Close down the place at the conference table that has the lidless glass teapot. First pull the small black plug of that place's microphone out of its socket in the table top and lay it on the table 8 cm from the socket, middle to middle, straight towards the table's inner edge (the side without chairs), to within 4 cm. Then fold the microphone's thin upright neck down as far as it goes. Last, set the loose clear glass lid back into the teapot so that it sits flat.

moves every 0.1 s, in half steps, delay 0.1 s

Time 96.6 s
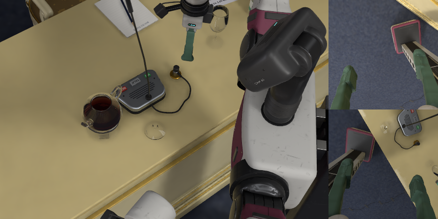C556 R526773483500600500513500599100e573711520 L503773341500600500513500599100e543703300

hold
R498502501
R488510507499502504500
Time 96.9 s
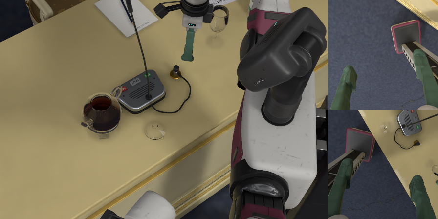C556 R526773483500600500513500599100e573711520 L503773341500600500513500599100e543703300

R471524518496508507500
R456542530493512511500
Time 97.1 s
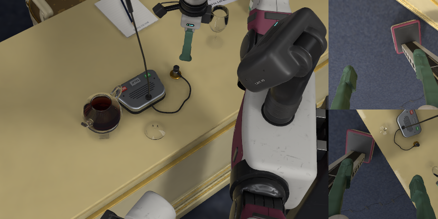C556 R523776484497600498515502599100e572714521 L503773341500600500513500599100e543703300

R444562546492516515500
R438582559493524519500
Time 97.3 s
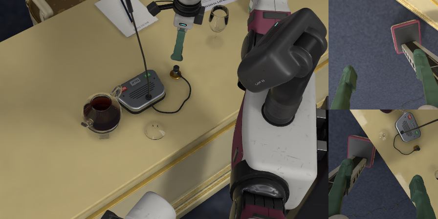C556 R517782489492600496521506598100e571721525 L503773341500600500513500599100e543703300

R444604571495530519500
R459622583498536516500
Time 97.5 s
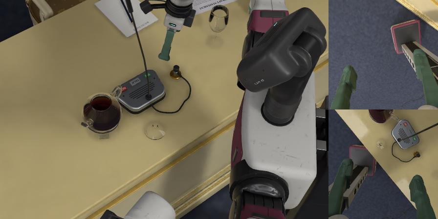C556 R511794497485599494531510594100e571732529 L503773341500600500513500599100e543703300

R484638591501540513500
R512650594506542510500
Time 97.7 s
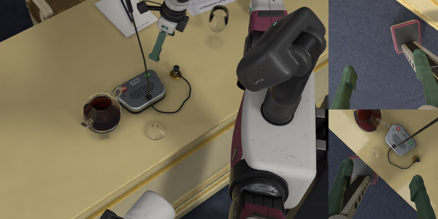C556 R509809507480598496545513589100e574745530 L503773341500600500513500599100e543703299

R542652590511542505500
R569646580512538501500
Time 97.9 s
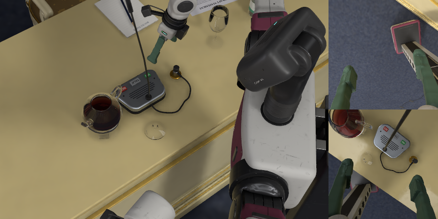C556 R511822515478598501555512583100e577751530 L503773341500600500513500599100e543703299

R589632567513534497500
R593612551512528493500
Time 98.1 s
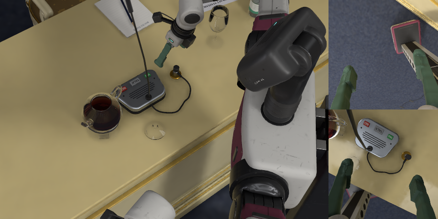C556 R522841525480597509568507573100e588764527 L503773341500600500513500599100e543703300

R582584534510520492500
R561556521508514494500
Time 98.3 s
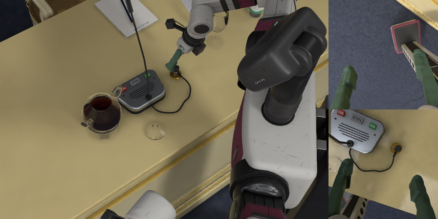C556 R532851529483598514574503568100e593770524 L503773341500600500513500599100e543703300

R533528510
R510508502503502497500
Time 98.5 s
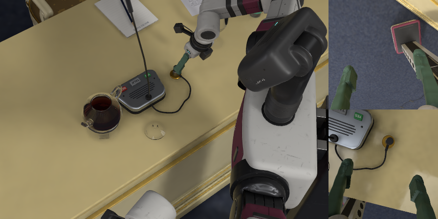C556 R536855530485598516576501565100e595771522 L503773341500600500513500599100e543703300

hold
R499498498500500500500
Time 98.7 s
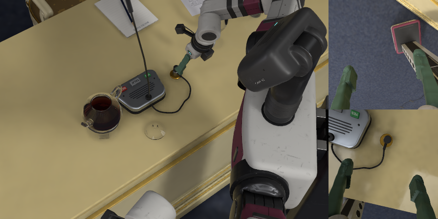C556 R536855530486598517576500565100e595771522 L503773341500600500513500599100e543703300

R500500500
R497506505500500500460
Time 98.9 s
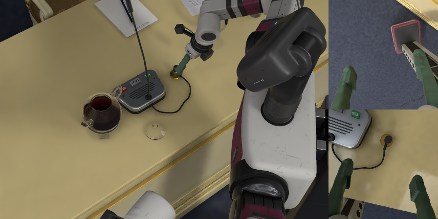C556 R536855530486598517576500565100e595771522 L503773341500600500513500599100e543703300

R484518517502502500460
R471530528501504502460
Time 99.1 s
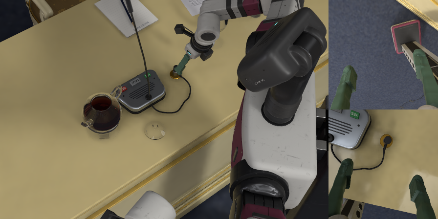C556 R535856531486598517576500565100e595772522 L503773341500600500513500599100e543703300

R470540532501504502500
R475546529503504503500
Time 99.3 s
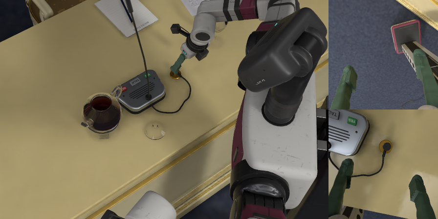C556 R531861535485597517577500564093e592781520 L503773341500600500513500599100e543703300

R479548526505504503460
R484550523505504503460
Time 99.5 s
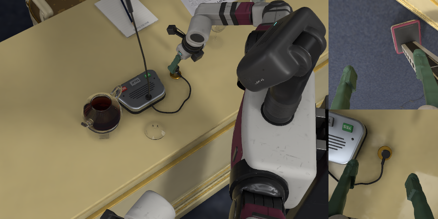C556 R528867538484597519578500562076e589786517 L503773341500600500513500599100e543703300

R485552519505504503466
R488552518
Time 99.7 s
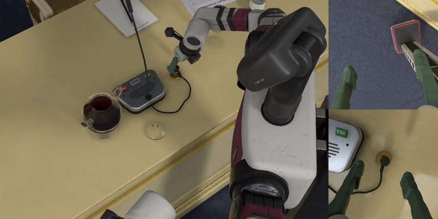C556 R527873540484596521579500561058e586791515 L503773341500600500513500599100e543703300

R489550518
R490544514
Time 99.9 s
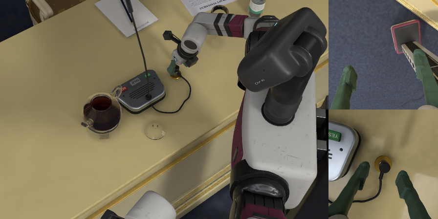C556 R525878542484596521579500561042e583795513 L503773341500600500513500599100e543703300

R494532509
R497520505502500500460
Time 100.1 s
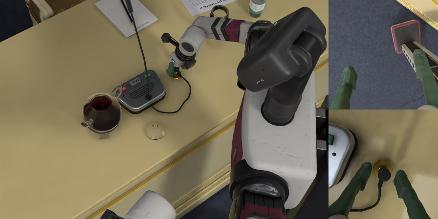C556 R525882543484596521579500561042e580798511 L503773341500600500513500599100e543703300

R500512502502500500460
R500504502502500500462
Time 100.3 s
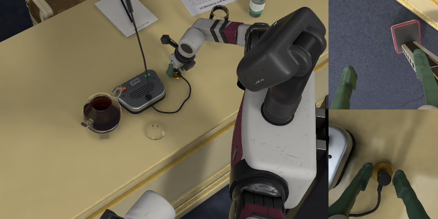C556 R524884543484596522579500561030e579799511 L503773341500600500513500599100e543703300

hold
R500500500
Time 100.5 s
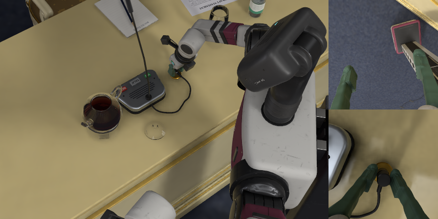C556 R525884544484596522579500561021e579799510 L503773341500600500513500599100e543703300

hold
hold
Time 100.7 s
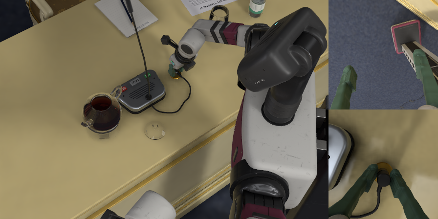C556 R525884544483596522579500561021e579799510 L503773341500600500513500599100e543703300

hold
hold
R500494500
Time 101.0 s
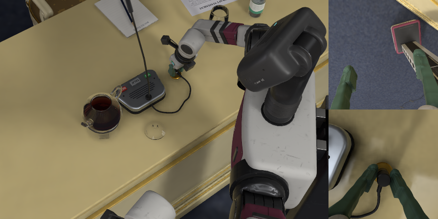C556 R525884544483596522579500561020e579799510 L503773341500600500513500599100e543703300

R500488500
R500478500
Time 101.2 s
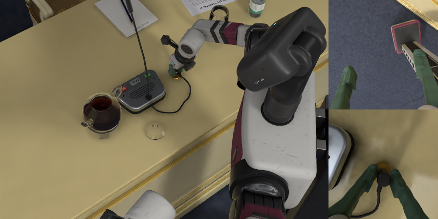C556 R524883544483596522579500561020e580798511 L503773342500600500513500599100e543703300

R501470496
R507474487
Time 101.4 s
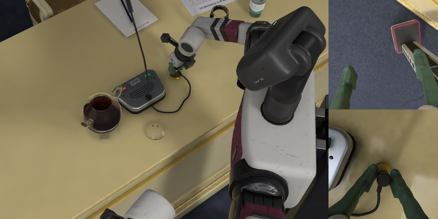C556 R524881544483596522579499561020e581797511 L503773341500600500513500599100e543703300

R515480479
R525488463
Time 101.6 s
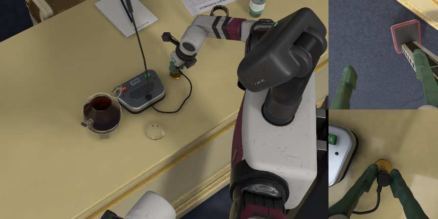C556 R525878542483596523579499561020e583796512 L503773341500600500513500599100e543703300

R533496450
R535506447
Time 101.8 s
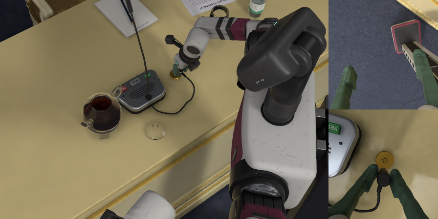C556 R530877536483596523579499561020e589794512 L503773341500600500513500599100e543703300

R533516448
R525526457
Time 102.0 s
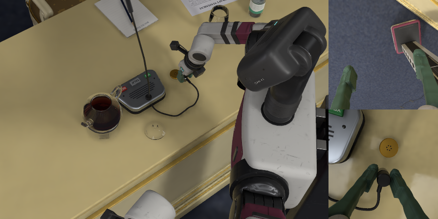C556 R533879530483596523579500561020e593795509 L503773341500600500513500599100e543702300

R520530470498500500500
R510526484
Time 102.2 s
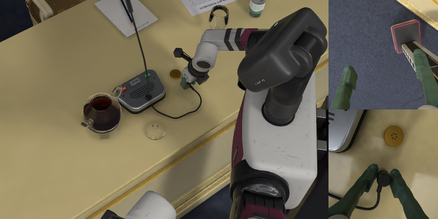C556 R535881527483596522579500561020e594796508 L503773341500600500513500599100e543703300

R505522495
R500514498
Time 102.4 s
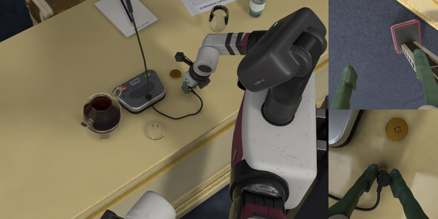C556 R536885526483596522579500561020e595799505 L503773341500600500513500599100e543703300

R498508500500500500522
R500504500
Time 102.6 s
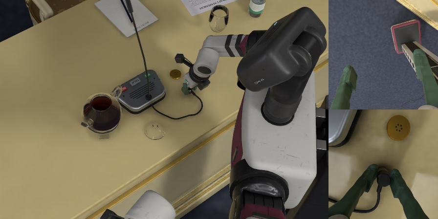C556 R536886526483596522579500561020e594799504 L503773341500600500513500599100e543703300

R500504500
hold
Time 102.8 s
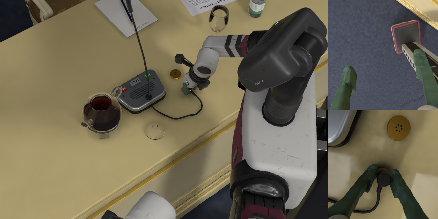C556 R536886526483596522579500561025e594800504 L503773341500600500513500599100e543703300

R500502502
hold
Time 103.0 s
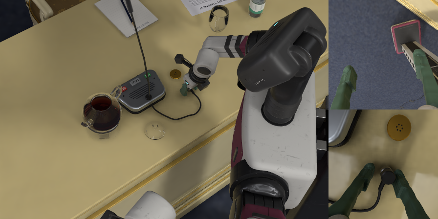C556 R536886526483596522579500561041e594800504 L503773341500600500513500599100e543703300

hold
hold
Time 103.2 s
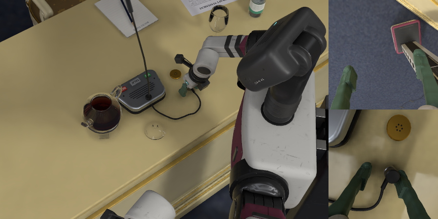C556 R536886526483596522579500561043e594800504 L503773341500600500513500599100e543703300

hold
hold
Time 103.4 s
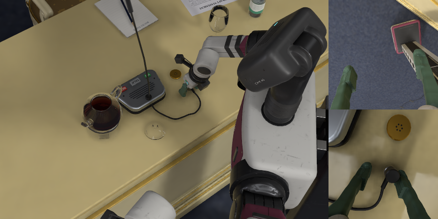C556 R536886526483596522579500561043e594800504 L503773341500600500513500599100e543703300

hold
R503478495
R505450489500500500460
